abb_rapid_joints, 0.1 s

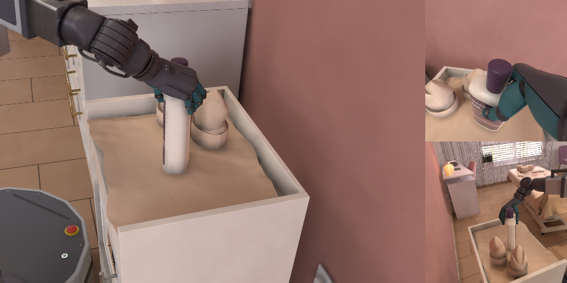R joints 96 85 55 45 -67 -36, 136 -588 183, 43 17 -89, 45 -89 4, 57, tips 15 7 124, 21 80 123, 4 79 123, -13 77 120, -27 73 108. Torso joints 635. Camera -680 -1023 708, 76 32 -57, 43 -90 7
MoveAbsJ [96.4,84.6,54.6,45.2,-66.9,-36.2], vmax, fine, tool0;
g_MoveTo 56.9;
Set_thumb [15.2,7.1,123.6];
Set_index [20.6,79.5,122.8];
Set_middle [3.6,78.6,123.1];
Set_ring [-12.7,76.7,119.7];
Set_little [-27.5,72.6,107.9];
Set_torso [635.1];

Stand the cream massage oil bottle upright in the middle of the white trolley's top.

g_MoveTo 57.5;
Set_thumb [14.6,6.7,123.1];
Set_index [21.3,79.6,122.8];
Set_middle [3.7,78.8,123.1];
Set_ring [-12.7,78.1,119.7];
Set_little [-27.5,74.5,107.9];
